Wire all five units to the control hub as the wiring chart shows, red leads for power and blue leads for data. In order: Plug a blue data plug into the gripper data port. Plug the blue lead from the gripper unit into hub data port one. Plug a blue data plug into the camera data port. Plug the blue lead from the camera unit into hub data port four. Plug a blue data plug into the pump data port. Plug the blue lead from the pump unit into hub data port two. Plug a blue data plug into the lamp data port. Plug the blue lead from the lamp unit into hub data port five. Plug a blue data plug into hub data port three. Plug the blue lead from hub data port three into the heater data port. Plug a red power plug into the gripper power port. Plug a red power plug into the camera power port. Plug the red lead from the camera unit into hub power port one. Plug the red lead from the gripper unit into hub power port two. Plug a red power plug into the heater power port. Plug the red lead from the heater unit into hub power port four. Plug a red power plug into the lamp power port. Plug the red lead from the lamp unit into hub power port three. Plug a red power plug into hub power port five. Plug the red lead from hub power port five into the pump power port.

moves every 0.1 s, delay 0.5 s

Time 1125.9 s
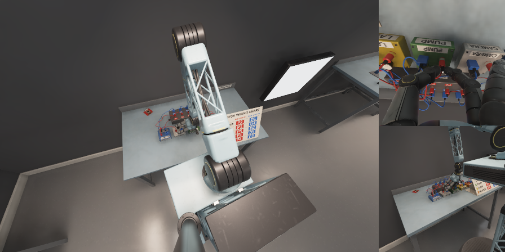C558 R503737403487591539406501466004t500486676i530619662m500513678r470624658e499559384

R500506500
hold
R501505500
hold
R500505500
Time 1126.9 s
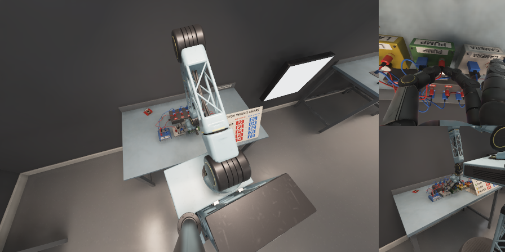C558 R503739403486591539406501466003t500485675i530614666m500512677r470614666e499561385

R500503499t500497500i500507494m500502500r500505496
R500502499t500491501i500508493m500510501r500510492
R501501499t500489500m500513501r500510492
R501499500t500489500i500508493m500513501r500507494
R500496500t500493500m500506500
R500495500t500497500i500507494m500502500e505494499
R500495500i500503497
R500494499i500505496
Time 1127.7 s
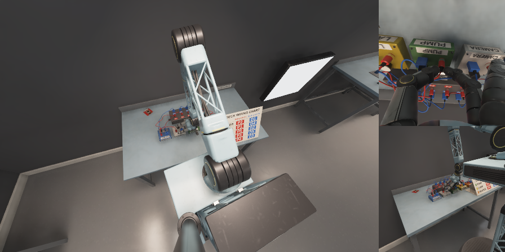C558 R503739402487591539406501466012t500481676i530616664m500516677r470620661e499561385

R500493498i500505496
R501490496i500505496
R503488495
R503485495
R502483495
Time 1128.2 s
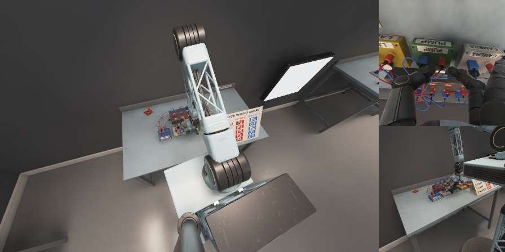C558 R503737402487591538406501466029t500473676i530620661m500525678r470624657e500559384

R501482495i500502498
R501481496i500502498
R501481498
R500482499
R500485499
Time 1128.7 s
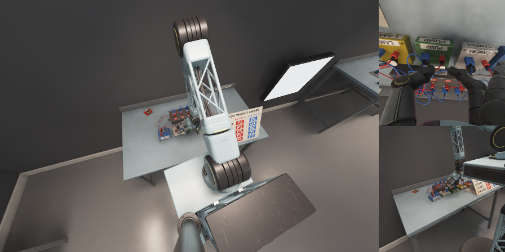C558 R504730400487591539406501466029t500473676i530623658m500525678r470625657e501553381

R500489500
hold
R500499500
Ri500503497
hold
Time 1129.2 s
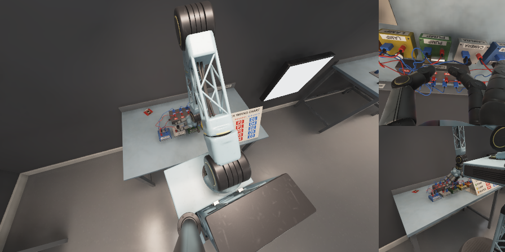C558 R504721399487591538406501466029t500473676i530623659m500525678r470625657e504543374

R501499500t500498500m500502500
R503495503498501500500t500494500m500506500
R505490508497502500500t500491500m500509500
R508484513496503499500t500489500m500511500
R511480516495504499500t500488500m500512500
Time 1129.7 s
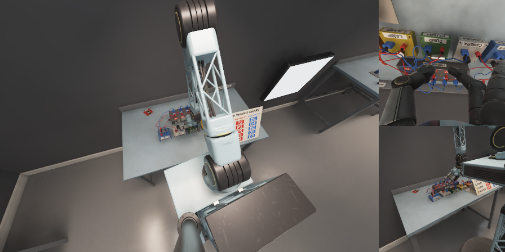C558 R504719399487591538406501466029t500473676i530623659m500525678r470625657e505540371

R512477519494505499500t500488500m500512500
R514476520493506499500t500487500m500512500
R516477521493505498500t500487500m500512500
R517480521494504499500t500487500m500512500
R519483522495504499500t500487500m500512500
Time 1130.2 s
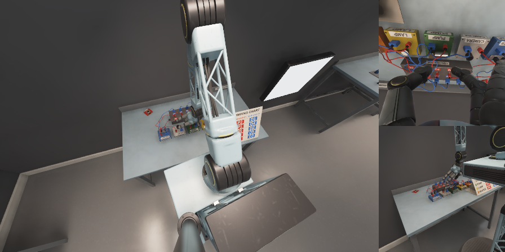C558 R506714402489593535405500469048t500464676i530622659m500535678r470625657e509535368

R522486523495504499500t500487500m500512500
R523489522496503499500t500488500m500512500
R524492522496503500500t500488500m500511500
R525493522497503500500t500487500m500511500
R526493522497502500500t500486500m500511500e523504503
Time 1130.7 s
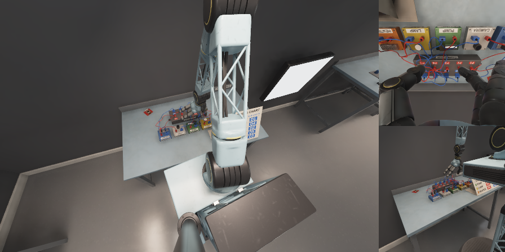C558 R515702413493597525403499478083t500446676i530622659m500552678r470625657e525526361

R526493522497502499500t500488500m500512500
R526493522497503499500t500490500m500509500
R527494522497503499500t500493500
R527494522497502500500
R526493522497502500500t500499500
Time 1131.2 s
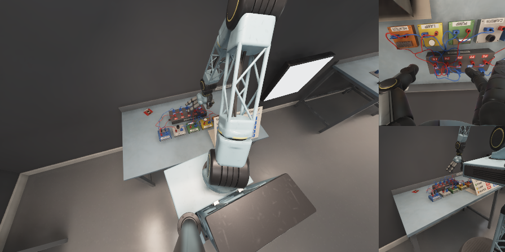C558 R528697424496598518401499483118t500429676i530622659m500570678r470625657e541526360

R526492522497502499500
R526493522498502499500
R526493522498503499500
R526493522497503499500
R525493521497502499500
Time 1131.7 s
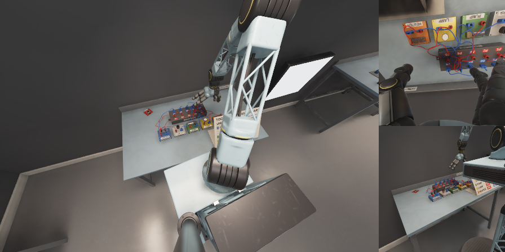C558 R542693436497599512401499487140t500417676i530622659m500580678r470625657e551529363

R525493520497502499500
R523493518498502499500
R518495515498502499500
R513497511
R507499506
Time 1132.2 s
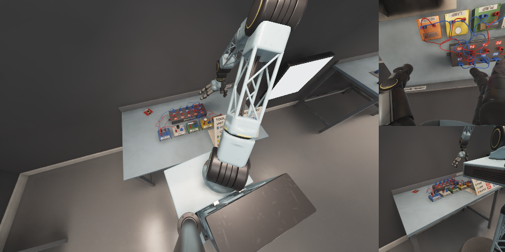C558 R556689448499600507400500492140t500417676i530622659m500580678r470625657e559533366

hold
hold
R499499499
hold
hold
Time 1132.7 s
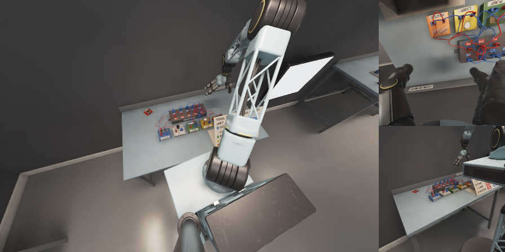C558 R566687455500600503400500495140t500417676i530622659m500580678r470625657e563538369

hold
hold
hold
hold
hold
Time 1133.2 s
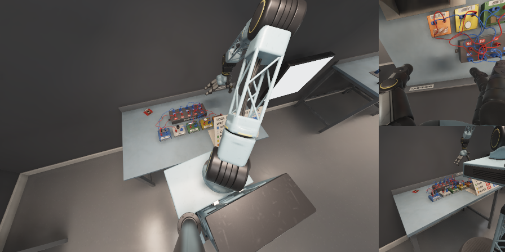C558 R566687455500600504400501494140t500417676i530622659m500580678r470625657e564538369

hold
hold
hold
hold
hold
